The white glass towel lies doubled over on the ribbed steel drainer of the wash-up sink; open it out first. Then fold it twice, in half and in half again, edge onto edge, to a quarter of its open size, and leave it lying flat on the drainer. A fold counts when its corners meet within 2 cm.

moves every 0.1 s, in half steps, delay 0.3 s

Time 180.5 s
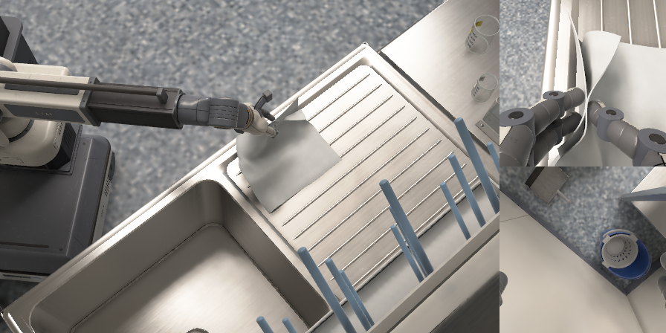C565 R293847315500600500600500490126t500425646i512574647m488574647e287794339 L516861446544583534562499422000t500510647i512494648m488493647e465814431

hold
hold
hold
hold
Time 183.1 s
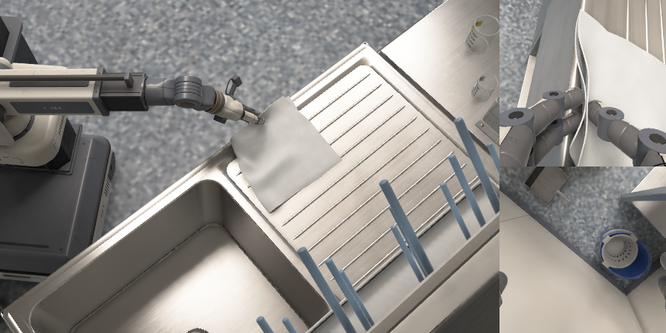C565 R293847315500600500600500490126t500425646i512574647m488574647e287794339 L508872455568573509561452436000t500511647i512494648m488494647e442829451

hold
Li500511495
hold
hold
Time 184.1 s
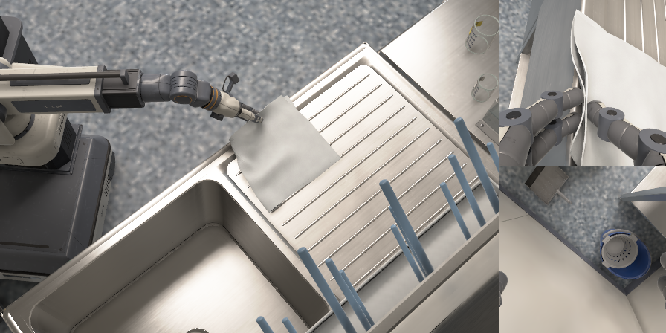C565 R293847315500600500600500490126t500425646i512574647m488574647e287794339 L507872456571571504556447437002t500511646i512492648m488493646e439831455

L498504503497504498500i500495500m500490501
L497502501498504499500m500498500
L499502497
L502502497
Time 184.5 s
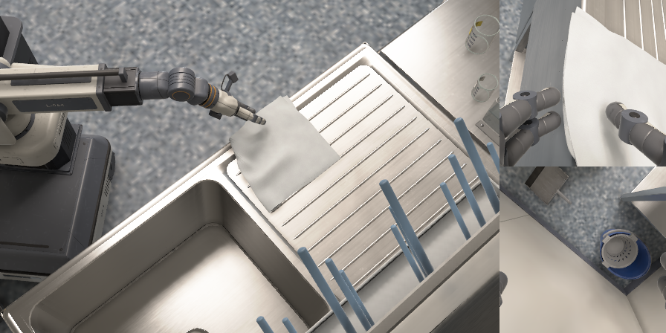C565 R293847315500600500600500490126t500425646i512574647m488574647e287794339 L506874457572569500553444436040t500529646i512473646m488471646e437833458

L503504495
L502504497
L504502498
L506502502
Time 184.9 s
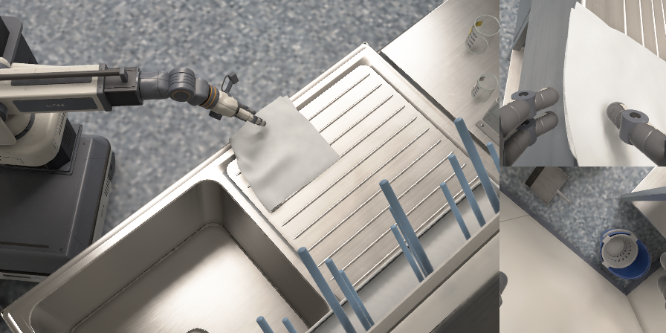C565 R293847315500600500600500490126t500425646i512574647m488574647e287794339 L507875457573569498552444436041t500529645i512472646m488471646e437834458

L512504508
L517504514
L524502518
L526500522
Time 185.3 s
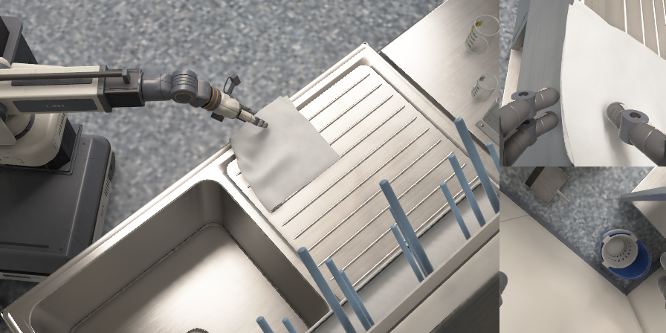C565 R293847315500600500600500490126t500425646i512574647m488574647e287794339 L508876456573569498552444436040t500529645i512472646m488471646e438835458

L525498524
L523496520
L516496513
L510496507
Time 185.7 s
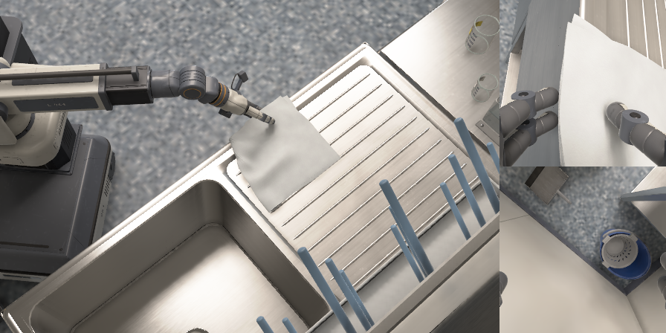C565 R293847315500600500600500490126t500425646i512574647m488574647e287794339 L513877459572569498552444436040t500529645i512472646m488471646e443835460

hold
hold
L499498502
hold
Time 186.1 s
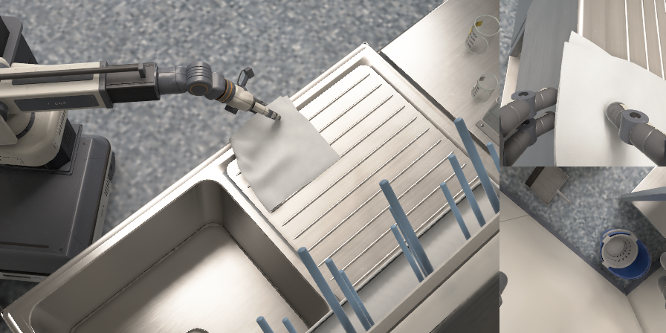C565 R293847315500600500600500490126t500425646i512574647m488574647e287794339 L517877462572569498552444436040t500529645i512472646m488471646e447835463

L498496503
L497496508
L497496515
L499500521
L499502523
L499504516
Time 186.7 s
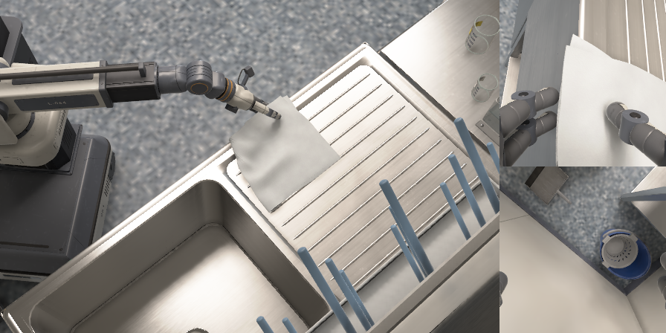C565 R293847315500600500600500490126t500425646i512574647m488574647e287794339 L517877463573569498552444436040t500529645i512472646m488471646e447835463

L502504508
L508502503
L512500500
L514498500
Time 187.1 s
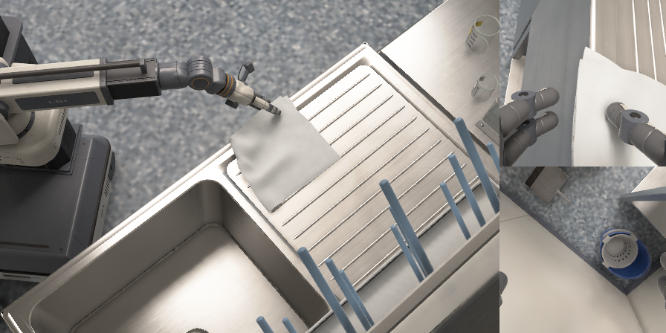C565 R293847315500600500600500490126t500425646i512574647m488574647e287794339 L517878467572569498552444436040t500529645i512472646m488471646e448836466

L514498500
L514498500
L510498499t500499500
hold
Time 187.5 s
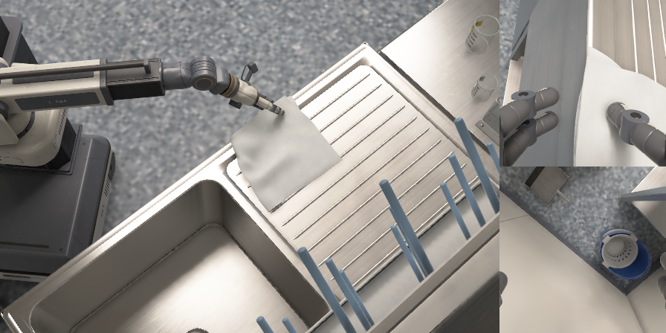C565 R293847315500600500600500490126t500425646i512574647m488574647e287794339 L520878467573569498552444436041t500530645i512472646m488471646e450837466

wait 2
L498498503
L496498507
L492496509498500499500
L489496510497500498500
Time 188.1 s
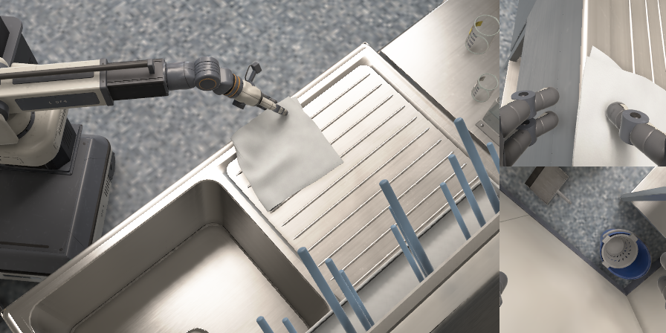C565 R293847315500600500600500490126t500425646i512574647m488574647e287794339 L522878467573569498552444436041t500529645i512472646m488471646e452837466

L488492507493500493500
L488490500489500491500t500499500
L485492493491500492500
L483498489493500496500
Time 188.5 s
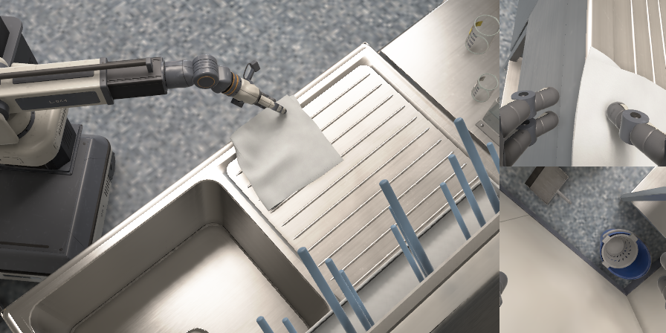C565 R293847315500600500600500490126t500425646i512574647m488574647e287794339 L521878468573568498552443436041t500530646i512472646m488471646e451837468

L483500489
L488498492498500499500t500501500
L493498496
hold
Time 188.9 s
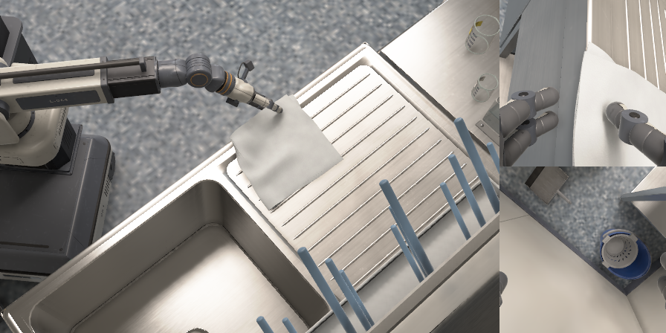C565 R293847315500600500600500490126t500425646i512574647m488574647e287794339 L518877467576564494548437440040t500529646i512472646m488471646e446838469

hold
hold
L501496498
L503496495503500502500
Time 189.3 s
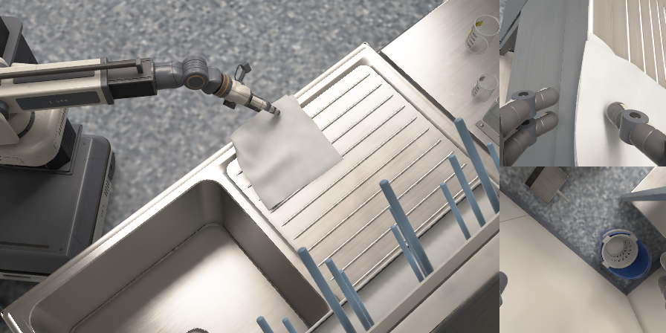C565 R293847315500600500600500490126t500425646i512574647m488574647e287794339 L516878466577564493548436440041t500529646i512472646m488471646e444838468

L508494491507500504500
L509492489510500507500
L508488491516500513500
L507484490521500519500
L507480490526500522500
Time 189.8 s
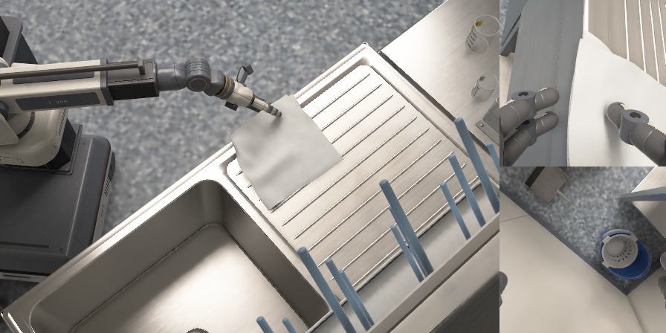C565 R293847315500600500600500490126t500425646i512574647m488574647e287794339 L518877464575566495549439438041t500529646i512472646m488471646e446838466

L507480493528500523500
L507478493528500523500
L508478491527500520500
L508480488524500518500
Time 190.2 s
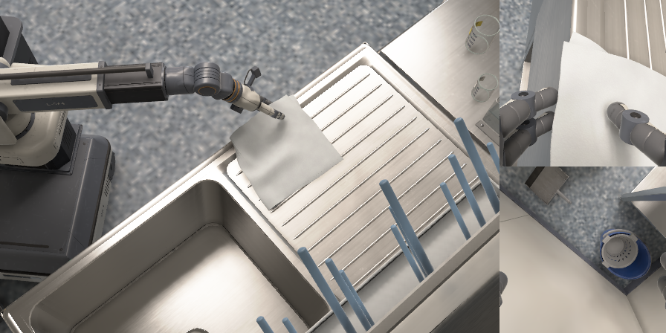C565 R293847315500600500600500490126t500425646i512574647m488574647e287794339 L519875463566575506556456430041t500529646i512472646m488471646e453832460

L508486488519500515500
L507490490514500511500
L505494492509500508500
hold
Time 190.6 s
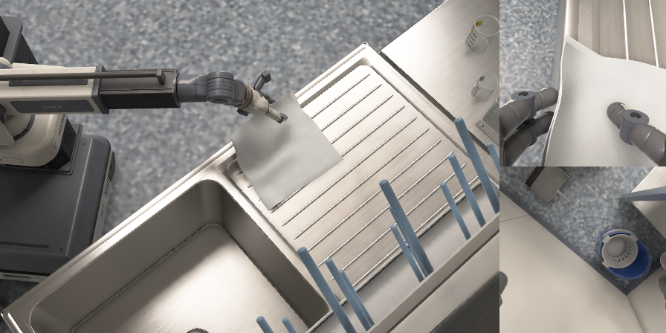C565 R293847315500600500600500490126t500425646i512574647m488574647e287794339 L521872461555581521561478424041t500529646i512472646m488471646e461825451

hold
hold
hold
L498498503502500501500t500495500i500505500m500505500
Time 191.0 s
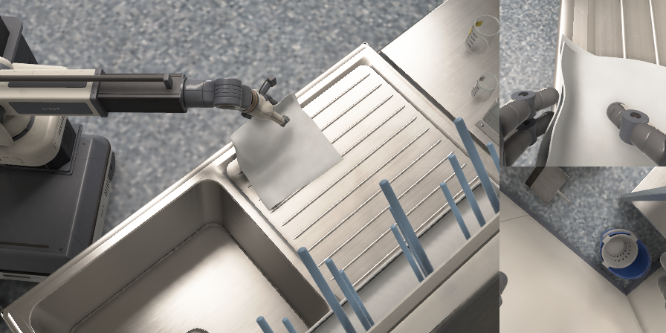C565 R293847315500600500600500490126t500425646i512574647m488574647e287794339 L522871459551582525562486423041t500529646i512472646m488471646e466823447

hold
L495500504502500501500t500495500
L495500504502500501500t500495500i500505500m500504500
L495498504502500501500t500495500i500505500m500504500
L495496504502500501500t500495500i500505500m500504500
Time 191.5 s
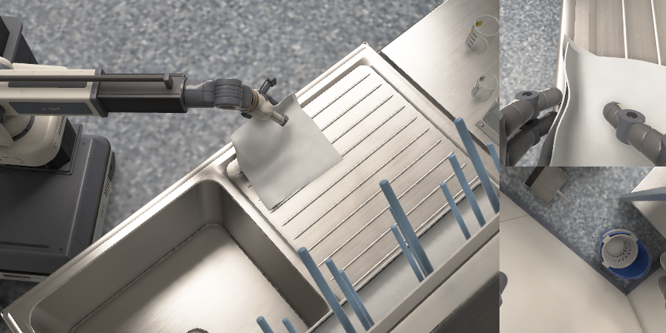C565 R293847315500600500600500490126t500425646i512574647m488574647e287794339 L522871460550582526562487422033t500526646i512476646m488475646e466823447

L495498504502500501500t500495500i500505500m500504500
L495498504502500501500t500495500i500505500m500504500
L495498504502500501500t500495500i500505500m500504500
L497496505502500501500t500495500i500505500m500504500
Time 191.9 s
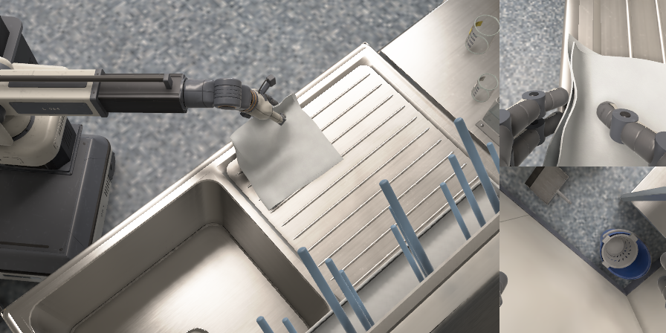C565 R293847315500600500600500490126t500425646i512574647m488574647e287794339 L521871461550583527562488422023t500520646i512481646m488479646e466824447

L497498505502500501500t500495500i500505500m500504500
L497498505502500501500t500495500i500505500m500504500
L494498506502500501500t500495500i500505500m500504500
L494496506502500501500t500495500i500505500m500504500
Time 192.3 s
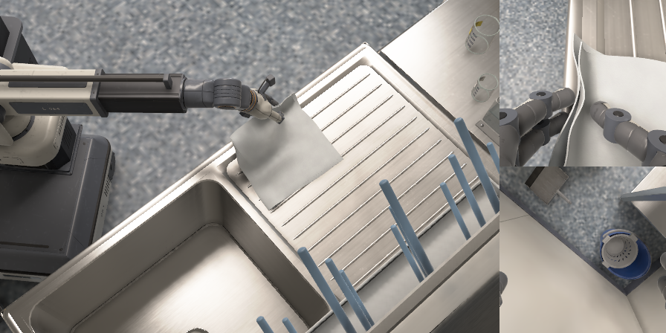C565 R293847315500600500600500490126t500425646i512574647m488574647e287794339 L521872461549583528562490422014t500515646i512485647m488483646e466824447

L495496504502500501500t500495500i500505500m500504500
Lt500495500i500505500m500504500
Lt500494499i500506499m500505500
Lt500495499i500507499
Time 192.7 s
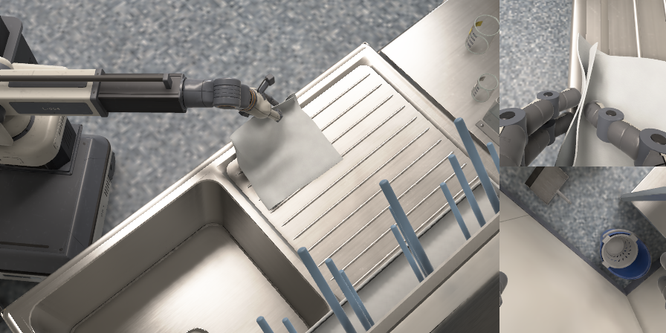C565 R293847315500600500600500490126t500425646i512574647m488574647e287794339 L520872462548583529562491422003t500509646i512491647m488487646e465824447

Lt500498499i500508499m500506500
Li500503498m500507499
Lm500508499
Lm500508498
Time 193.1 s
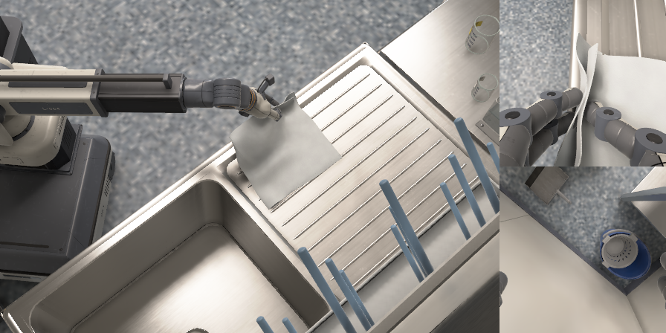C565 R293847315500600500600500490126t500425646i512574647m488574647e287794339 L520872462548583529562492422001t500509647i512492648m488489648e465824447

Lt500495497i500504498m500504498
Lt500491496i500507498m500506497
Lt500489495i500509497m500507496
Li500509497
hold
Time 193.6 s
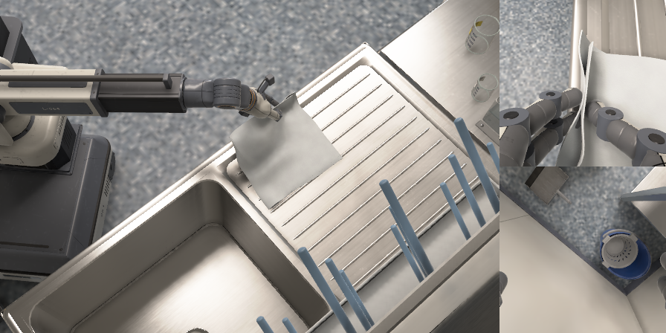C565 R293847315500600500600500490126t500425646i512574647m488574647e287794339 L520872462548583529562492422000t500510647i512492647m488493648e465824447

L501492498
L505482492502500501500
L511470483503500502500
L516460475505500503500
L517454473505500503500
L520450473505500503500
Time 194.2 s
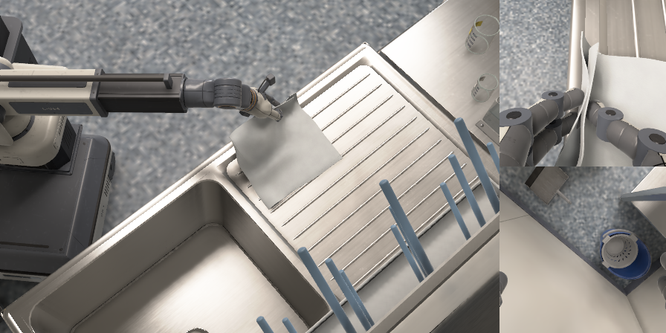C565 R293847315500600500600500490126t500425646i512574647m488574647e287794339 L520870462548583530562492422000t500510647i512494647m488492647e466823446

L520454473504500505500
L521454471505500503500
L522458469504500501500
L522460466504502498500
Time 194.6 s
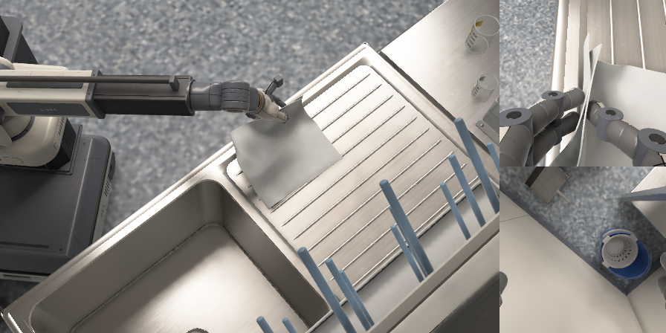C565 R293847315500600500600500490126t500425646i512574647m488574647e287794339 L524862456546583533562497422000t500510647i512494647m488492647e472815440

L523466465504504493500
L525474461505506492500
L527488458507506490500
L529502459507506490500
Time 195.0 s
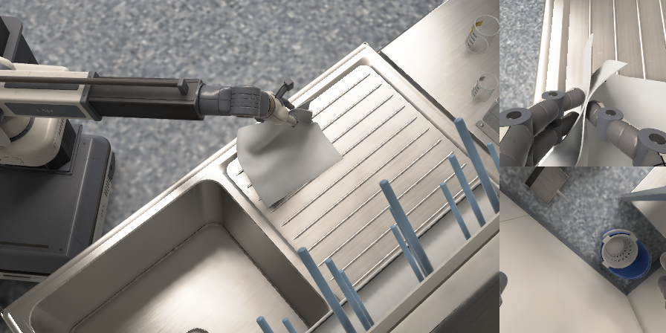C565 R293847315500600500600500490126t500425646i512574647m488574647e287794339 L529854449545582535562500421000t500510647i512494647m488492647e478809433

L523510465504506491500
L515510477501504491500
L506506487502504494500
L502502494
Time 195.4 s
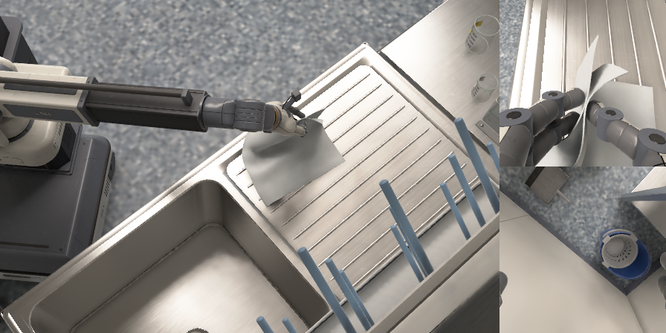C565 R293847315500600500600500490126t500425646i512574647m488574647e287794339 L535852441551578537558500419000t500510647i512494647m488492647e480809425

hold
L499496502498500499500
hold
hold
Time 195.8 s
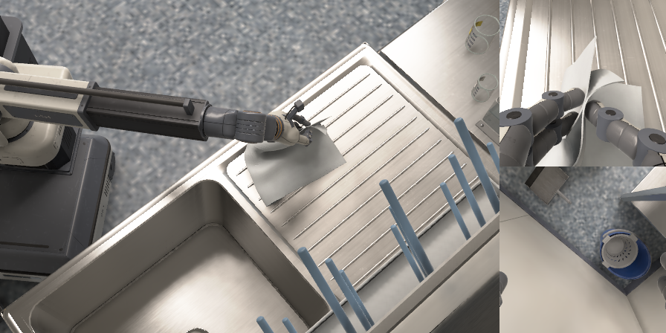C565 R293847315500600500600500490126t500425646i512574647m488574647e287794339 L538854437555575536556498417000t500510647i512494647m488492647e480812422

hold
hold
L497498501494498494500
L498500499489496488500
L497502498483494479500
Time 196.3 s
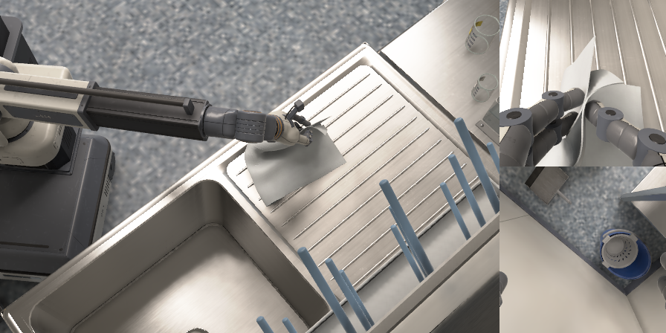C565 R293847315500600500600500490126t500425646i512574647m488574647e287794339 L538854437556575536556498417000t500510647i512494647m488492647e480812422

L498502496479492474500
L499504494475490472500
L500506493474490471500
L502508489475490469500
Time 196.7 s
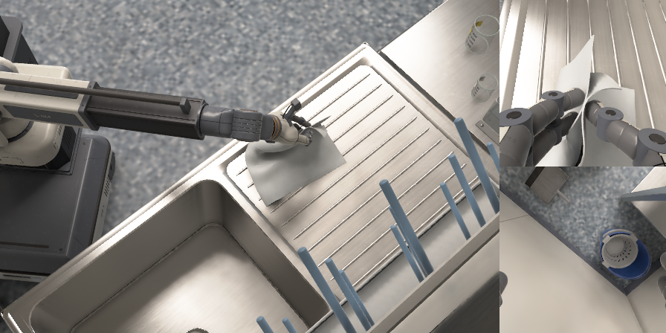C565 R293847315500600500600500490126t500425646i512574647m488574647e287794339 L538854437561573532558487419000t500510647i512494647m488492647e477814424

L503510488476490470500
L505508489482492476500
L503506492485496483500
L501502496492498490500
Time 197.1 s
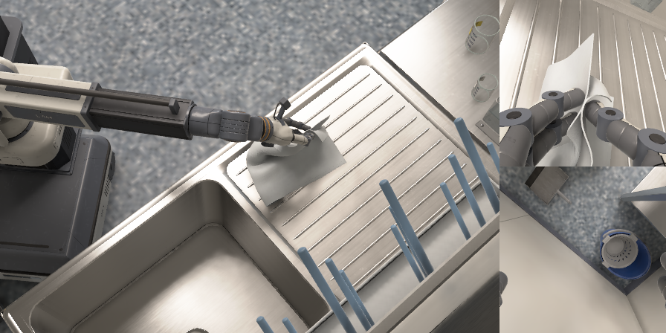C565 R293847315500600500600500490126t500425646i512574647m488574647e287794339 L539856435573564524558461428000t500510647i512494647m488492647e470820426

hold
hold
hold
hold
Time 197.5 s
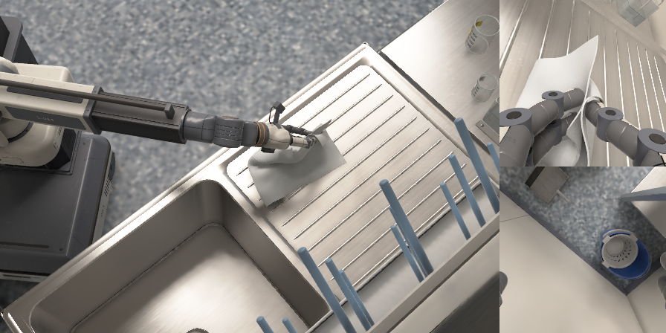C565 R293847315500600500600500490126t500425646i512574647m488574647e287794339 L540858433579557521555447435000t500510647i512494647m488492647e467825427

L496492507503502507500
L492488512507504514500
L491482518514508523500
L487480520518510528500
L486480525520512532500
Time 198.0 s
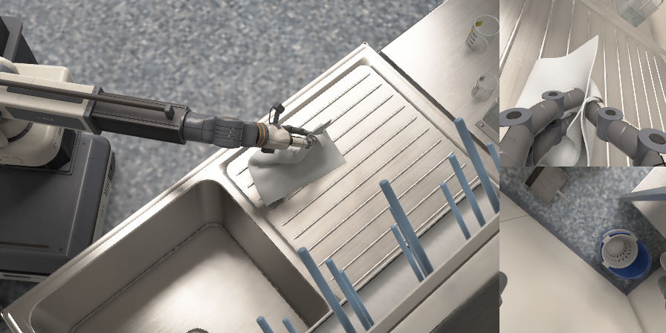C565 R293847315500600500600500490126t500425646i512574647m488574647e287794339 L540857433579558521555448435000t500510647i512494647m488492647e467824427

L485480526520510532500
L485480526521506530500
L484482525523504531500
L481486528519504529500
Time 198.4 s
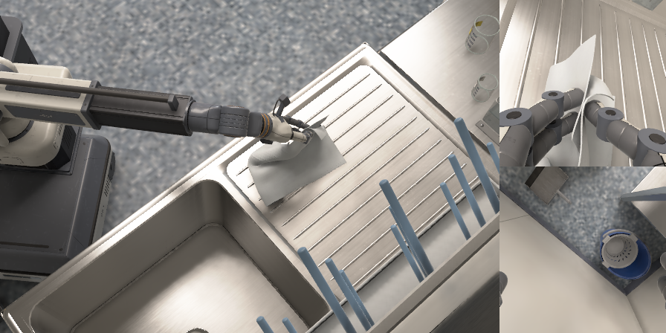C565 R293847315500600500600500490126t500425646i512574647m488574647e287794339 L537855437569569524559467426000t500510647i512494647m488492647e471816428

L479492532515502524500
L474502536507498519500
L472514539501496513500
L471524541497496508500
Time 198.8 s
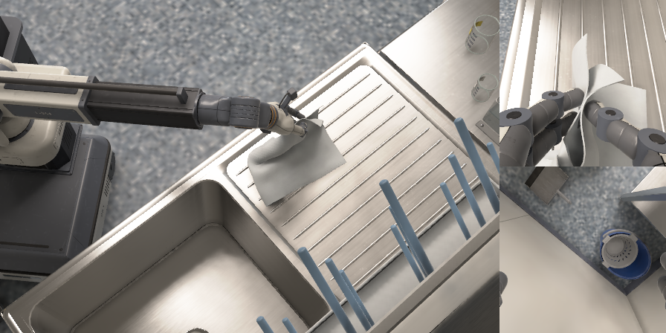C565 R293847315500600500600500490126t500425646i512574647m488574647e287794339 L535852441555577531560489421000t500510647i512494647m488492647e477809429

L472532536495496504500
L474536533496498499500
L475538534495498497500
L475540531495500497500
